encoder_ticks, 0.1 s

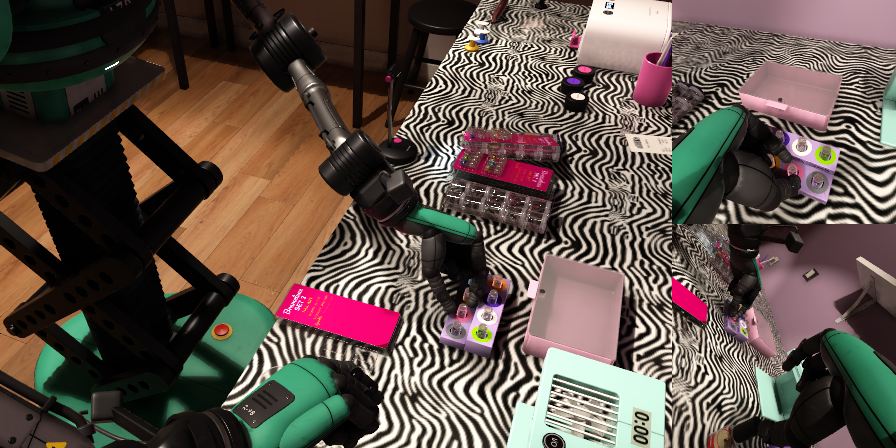R joints -59 116 28 83 26 45 36, 558 -320 115, 48 32 -82, 24 85 47, 40, tips 15 9 125, 15 84 126, 6 43 74, -10 40 66, -22 40 60. L joints 47 6 -58 79 -7 -72 110, 607 -54 34, 35 -41 -84, -77 -64 -1, 6, tips 15 -32 124, 16 -62 126, 7 -44 73, -10 -41 65, -22 -40 59. Torso joints 230. Camera 658 -595 614, -28 70 -66, 93 37 0
1380,3364,2363,2993,2344,2557,2453,40,15,9,125,15,84,126,6,43,74,-10,40,66,-22,40,60,2579,2114,1387,2946,1966,1230,3304,6,15,-32,124,16,-62,126,7,-44,73,-10,-41,65,-22,-40,59,230

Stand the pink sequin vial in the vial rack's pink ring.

1381,3364,2363,2993,2343,2557,2453,39,15,8,124,15,84,126,6,43,74,-10,40,66,-21,39,59,2580,2115,1389,2954,1968,1221,3301,6,15,-32,124,15,-61,126,7,-44,74,-10,-41,65,-21,-39,59,230
